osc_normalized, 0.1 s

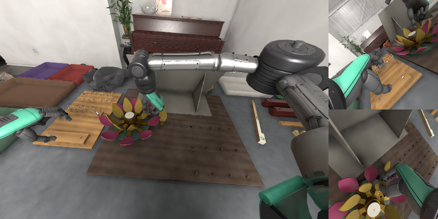R 505 -71 88, 12 43 -90, -6 -90 -44, 0, tips 14 39 123, 23 51 125, 6 53 124, -10 43 56, -22 42 51. L 491 239 96, 33 -26 -91, -71 57 -42, 58, tips 15 -10 124, 24 -84 125, 6 -83 126, -10 -41 66, -21 -39 60. Base. Camera 171 -27 432, 67 -25 -70, -29 -95 6

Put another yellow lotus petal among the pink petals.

[0.000, -0.003, -0.007, 0.000, 0.000, 0.000, 1.00, 0.000, 0.000, 0.000, 0.000, 0.000, 0.000, 0.000, 0.000, 0.000, 0.000, 0.000, 0.000, 0.000, 0.000, 0.000, 0.000, 0.000, 0.000, 0.000, 0.000, 0.000, -0.23, 0.000, 0.000, 0.000, 0.000, 0.000, 0.000, 0.000, 0.000, 0.000, 0.000, 0.000, 0.000, 0.000, 0.000, 0.000, 0.000, 0.000, 0.000]
